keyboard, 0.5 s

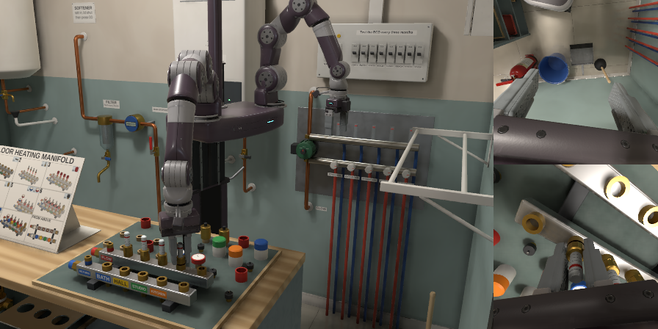R -167 551 1050, 0 100 0, -95 0 -31, 23. L 341 351 1691, 0 100 0, 65 0 76, 94. Base. Camera 1505, 0 28 96, 100 0 0

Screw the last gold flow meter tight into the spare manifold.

R> e1 z12
